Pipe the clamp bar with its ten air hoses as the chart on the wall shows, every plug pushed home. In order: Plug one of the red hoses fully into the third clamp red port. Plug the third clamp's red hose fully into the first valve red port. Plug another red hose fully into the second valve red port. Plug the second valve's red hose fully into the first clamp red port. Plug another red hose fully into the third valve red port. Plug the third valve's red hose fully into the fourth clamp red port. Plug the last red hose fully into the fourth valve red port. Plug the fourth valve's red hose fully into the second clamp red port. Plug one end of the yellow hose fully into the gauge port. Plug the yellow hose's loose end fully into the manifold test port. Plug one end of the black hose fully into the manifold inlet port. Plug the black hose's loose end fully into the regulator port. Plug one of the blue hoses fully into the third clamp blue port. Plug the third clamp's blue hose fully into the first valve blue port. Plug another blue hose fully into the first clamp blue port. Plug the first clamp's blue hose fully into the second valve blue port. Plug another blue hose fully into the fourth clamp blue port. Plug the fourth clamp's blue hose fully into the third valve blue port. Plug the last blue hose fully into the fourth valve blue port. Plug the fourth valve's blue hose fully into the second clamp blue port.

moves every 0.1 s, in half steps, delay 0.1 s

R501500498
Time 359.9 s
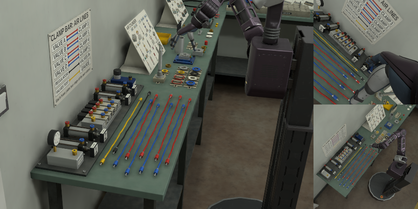C527 R537653698500600500401500517081t513490603i518589604m503590605r489590602l476588586e594596752

R501496498
R499484497e500484500
R499468497e500468500
R500452496e500456500
R502444497e503454502
R501448498e502454501
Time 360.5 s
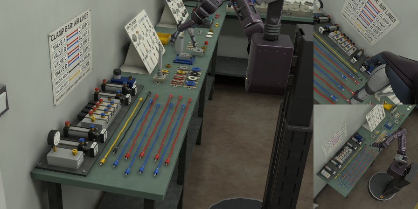C527 R537646698500600500401500517081t513490603i518589604m503590605r489590602l476588586e594589752

R501452498e502454501
R501454498e500456500
R499456497e500456500
R499456497e500456500
R501458498e500456500
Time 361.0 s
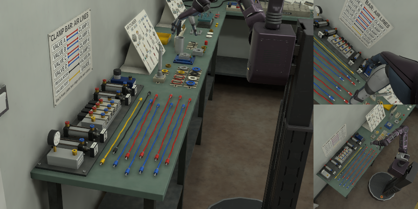C527 R537634698500600500401500517081t513490603i518589604m503590605r489590602l476588586e595577752

R502456497e500456500
R502462497e497458501
R499474497e496466500
R499490497
hold
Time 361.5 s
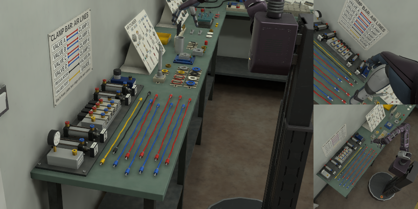C527 R537625698500600500401500517081t513490603i518589604m503590605r489590602l476588586e594568752

hold
hold
hold
hold
B502502505
B506507514
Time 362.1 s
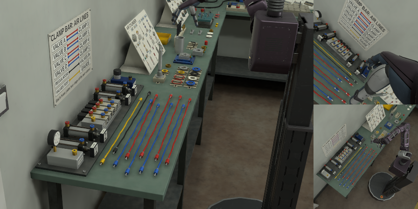C527 R537625698500600500401500517081t513490603i518589604m503590605r489590602l476588586e593568752

B511513527
B515518539
B519523550
B523529559
B526532566
